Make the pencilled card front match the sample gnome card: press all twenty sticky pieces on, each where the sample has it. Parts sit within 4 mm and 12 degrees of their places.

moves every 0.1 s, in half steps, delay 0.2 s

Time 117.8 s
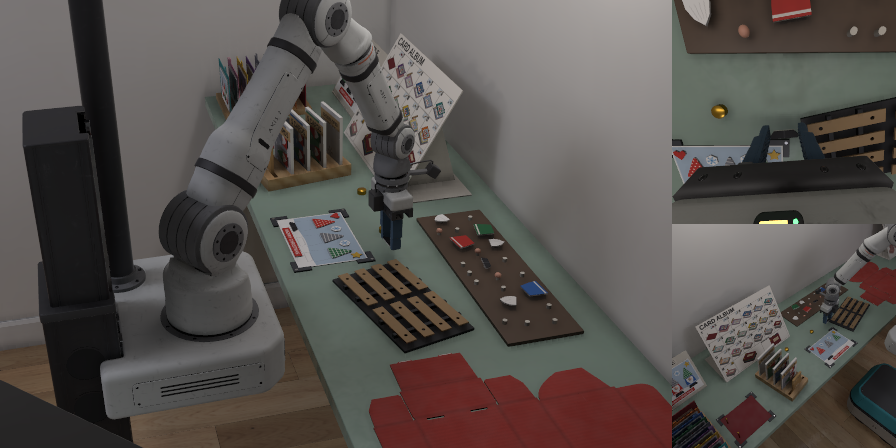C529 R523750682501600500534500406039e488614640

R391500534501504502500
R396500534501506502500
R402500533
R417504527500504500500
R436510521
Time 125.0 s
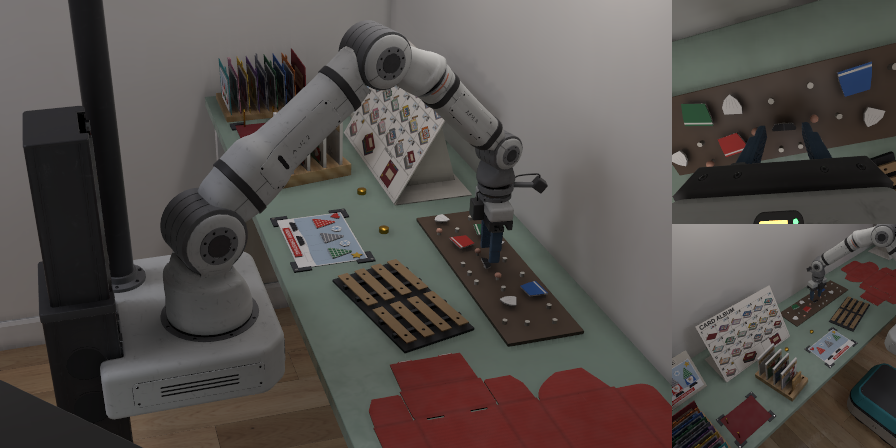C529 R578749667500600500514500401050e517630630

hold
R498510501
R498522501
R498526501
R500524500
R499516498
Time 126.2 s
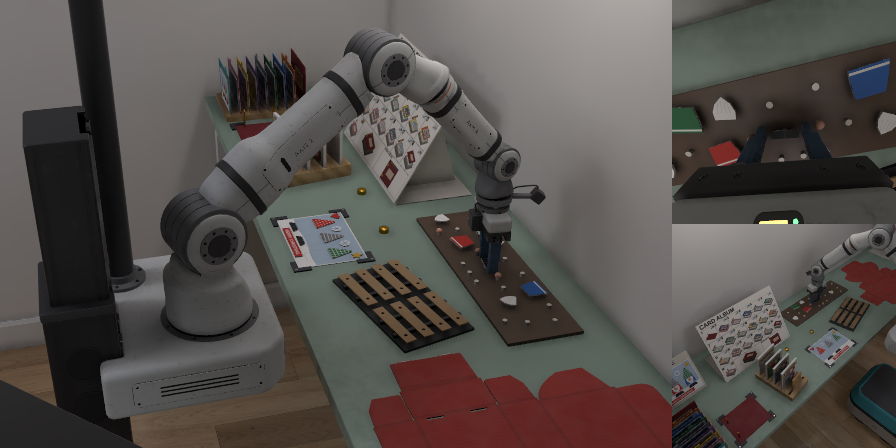C529 R578755667500600500514500401050e519633631

hold
hold
hold
R500486500
R496474500
R482474501
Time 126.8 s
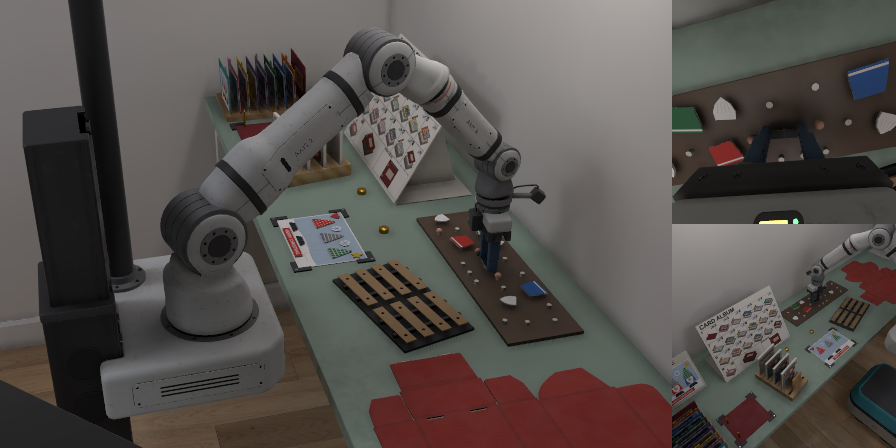C529 R578755667500600500514500401039e519633631

R463482504500498500500
R440488508
R417492511500496500500
R400496514500496500500
R392500516500494500500
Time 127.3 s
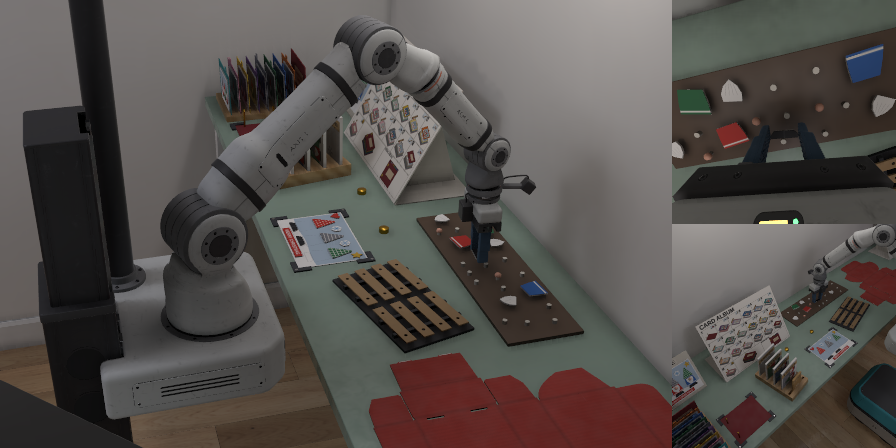C529 R568750668500600500515500401039e511625631

R390500515
R389500513500496500500
R387500514501494502500
R388500516499494503500
R390500515499494503500
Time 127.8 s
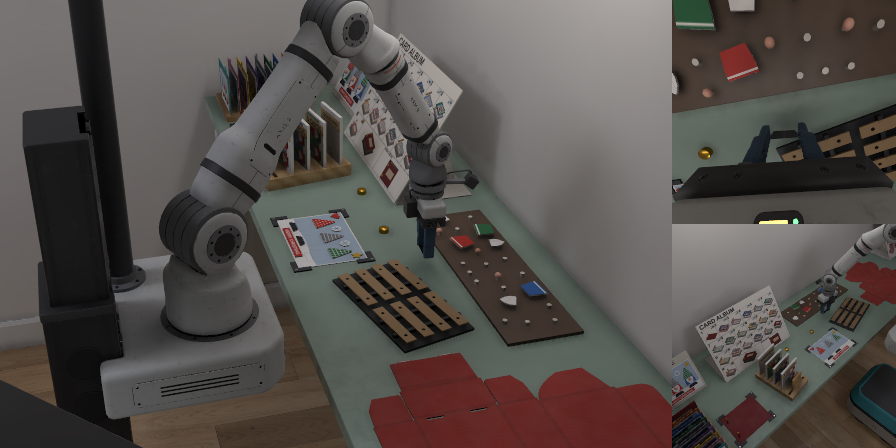C529 R540749672501600500519500402039e497615634

R390500515500494500500
R387500514
R388500516501496502500
R393500513501494502500
R400500514
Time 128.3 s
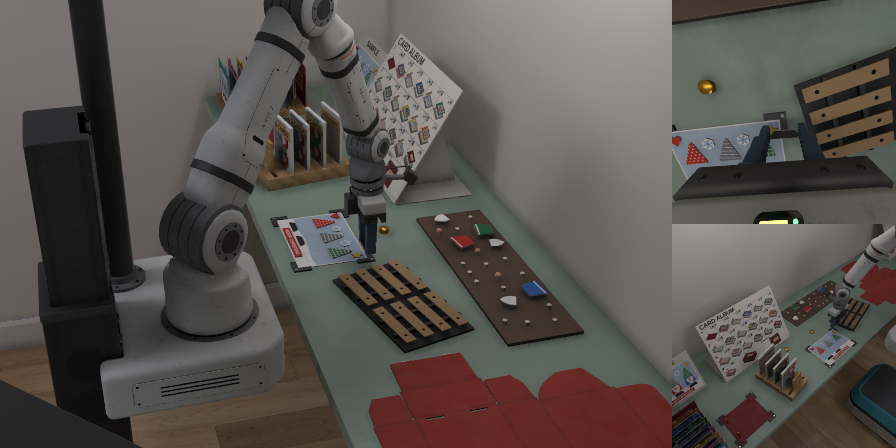C529 R511749676501600500524500403039e482609638

R415504512501496502500
R437510509
R462518505499498503500
R479520503
R492516502
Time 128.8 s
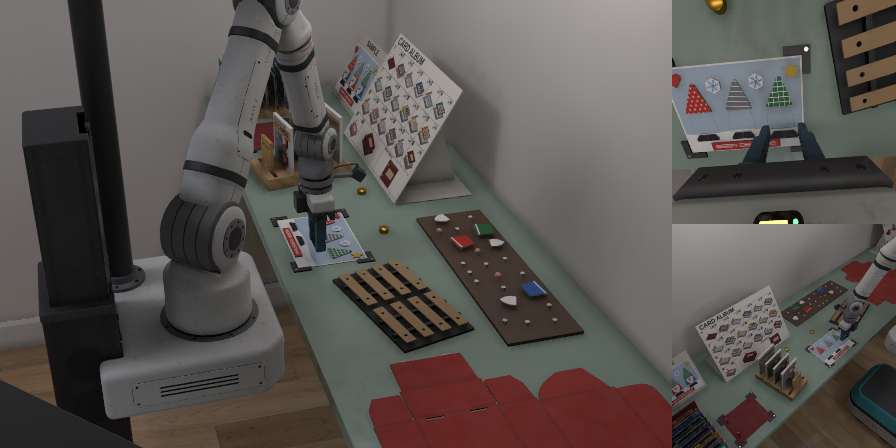C529 R489751678500600500528500404039e472608642

R498510501
R500506500
hold
hold
hold
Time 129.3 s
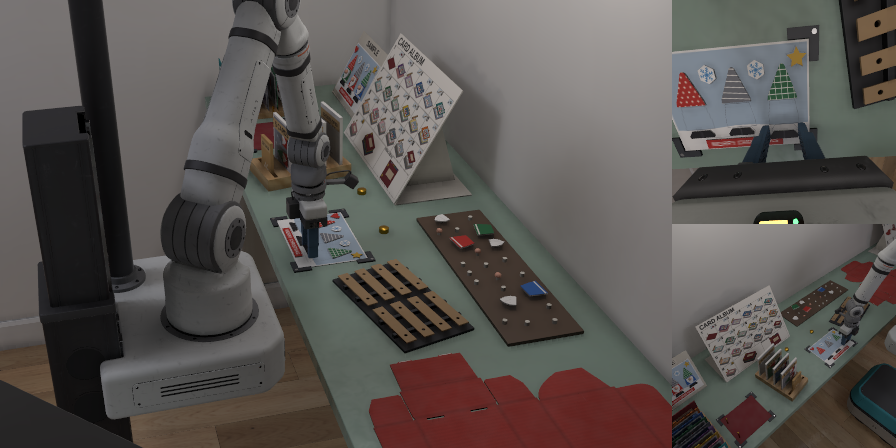C529 R487754679500600500528500404039e472610644

R500504500
R500510500
R500514500
R500512500
R500508500
R500504500500500500504
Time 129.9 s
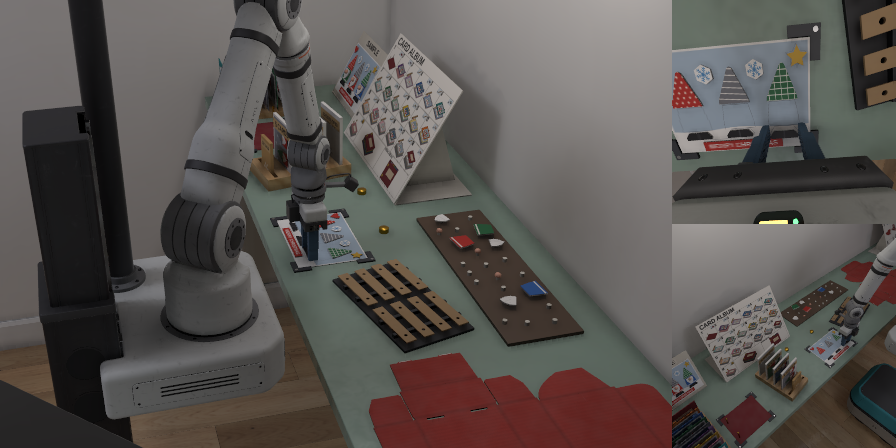C529 R487756679500600500528500404039e473612646

hold
hold
R500500500
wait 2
R500492500
R500488500500500500471
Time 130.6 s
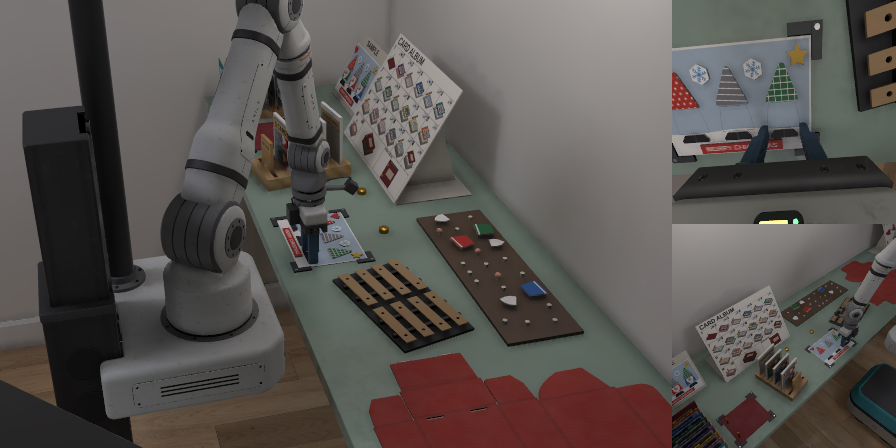C529 R487757679500600500528500404043e473612646

R500490500
hold
hold
hold
hold
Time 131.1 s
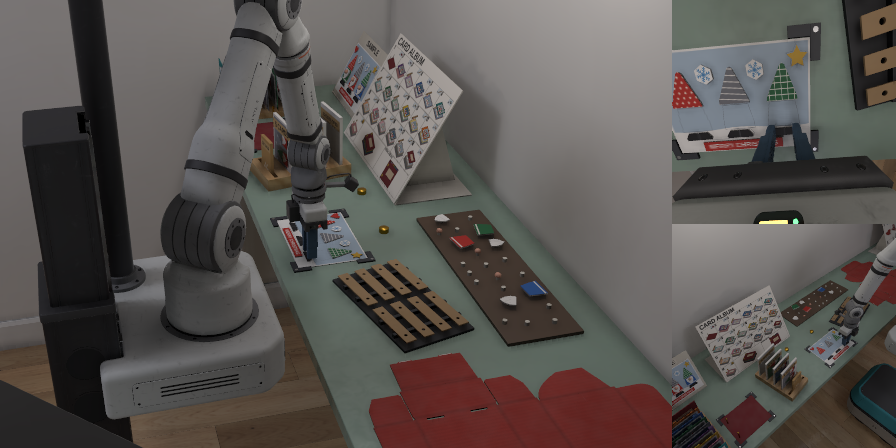C529 R487756679500600500528500404014e473611645

hold
R500506500
R500512500
R500512500
R500508500
hold
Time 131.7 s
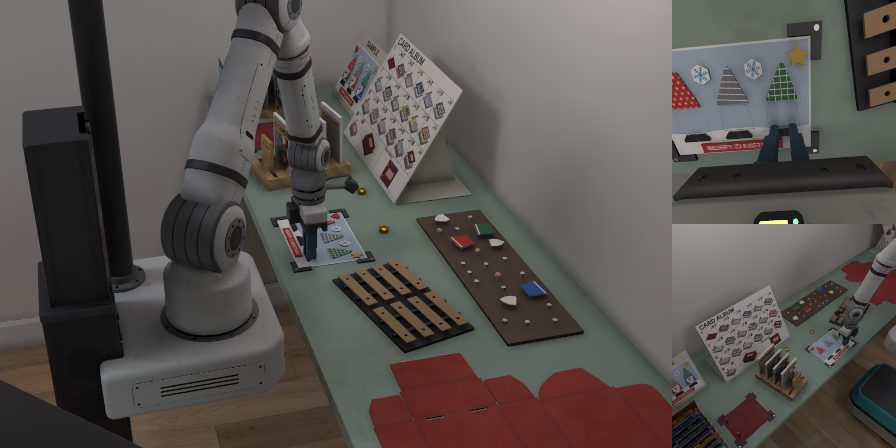C529 R487757679500600500528500404014e473612646

hold
R500498500
R503486501500500500540
R516466505502502499540
R536452508502504499540
R562456514499504498532
R583470518497504499500
